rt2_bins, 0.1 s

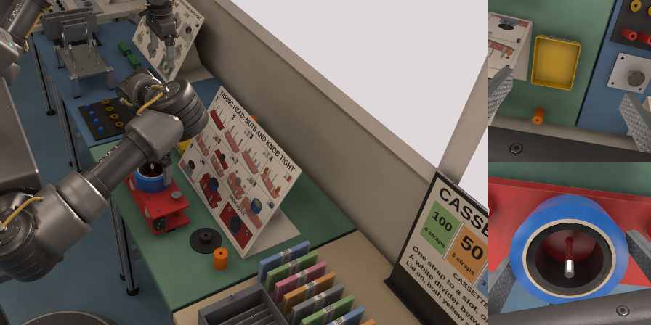R 427 72 124, 0 0 -100, 35 -94 0, 110. L 560 295 346, 0 0 -100, 0 100 0, 110. Camera 105 -903 1064, 40 63 -66, 87 -49 6

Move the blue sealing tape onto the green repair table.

0 128 128 128 128 128 129 93 128 128 128 128 128 128 0
